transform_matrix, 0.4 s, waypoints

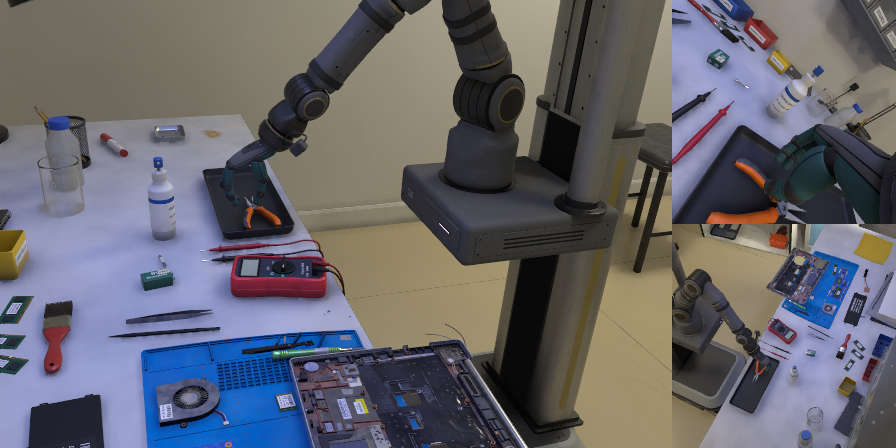R 502 -37 50, 0 0 -100, 96 -28 0, 24, tips 13 21 105, 18 58 106, 3 58 105. Camera 685 1062 552, -28 -85 -44, -96 29 4
matrix: 0.276 0.961 -0.002 0.502 0.961 -0.276 -0.003 -0.037 -0.004 -0.001 -1.000 0.050; gripper: 0.024; thumb: 0.013 0.021 0.105; index: 0.018 0.058 0.106; middle: 0.003 0.058 0.105

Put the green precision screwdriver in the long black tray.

matrix: 0.277 0.961 -0.003 0.502 0.961 -0.277 -0.003 -0.038 -0.004 -0.002 -1.000 0.065; gripper: 0.025; thumb: 0.013 0.020 0.105; index: 0.018 0.058 0.105; middle: 0.004 0.058 0.105
